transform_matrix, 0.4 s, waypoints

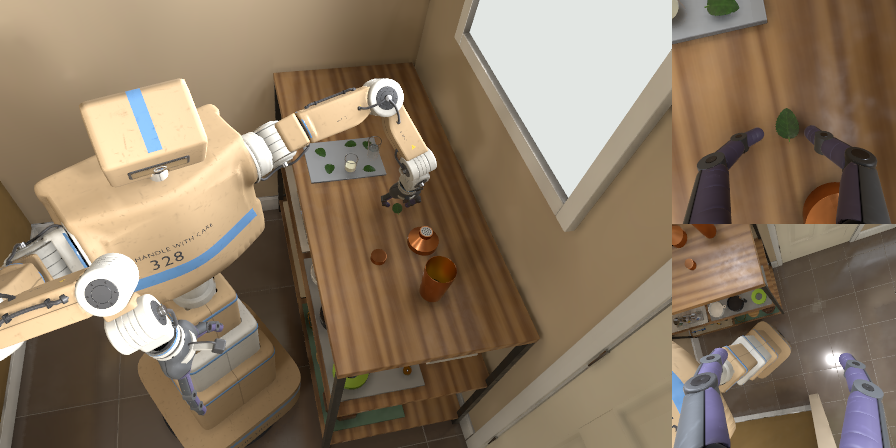R 386 -128 1271, 11 28 -95, 70 -71 -13, 126, tips 0 -74 146, 0 74 147. L 166 654 915, -23 18 -96, 62 78 0, 47, tips 0 32 146, 0 -31 147. Base. Camera 748 -217 2182, -41 42 -81, 65 76 7
right matrix: 0.708 0.698 0.112 0.386 0.651 -0.705 0.281 -0.128 0.275 -0.126 -0.953 1.271; gripper: 0.126; thumb: 0.000 -0.074 0.146; index: 0.000 0.074 0.147
left matrix: -0.750 0.620 -0.232 0.166 0.593 0.785 0.180 0.654 0.294 -0.003 -0.956 0.915; gripper: 0.047; thumb: 0.000 0.032 0.146; index: 0.000 -0.031 0.147
base: 0.000 0.000 0.000

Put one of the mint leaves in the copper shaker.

right matrix: 0.707 0.698 0.113 0.386 0.651 -0.705 0.281 -0.127 0.276 -0.125 -0.953 1.271
left matrix: -0.737 0.638 -0.224 0.164 0.610 0.770 0.187 0.656 0.292 0.001 -0.956 0.896; index: 0.000 -0.032 0.147
